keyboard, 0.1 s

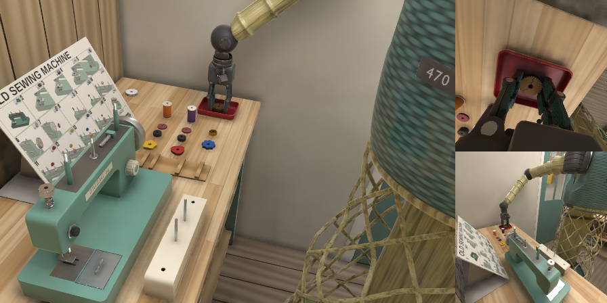R 28 664 1215, 0 100 0, 98 0 -21, 40. Base. Camera 694, 5 58 81, 100 -9 0

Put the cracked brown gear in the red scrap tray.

> f3 x8
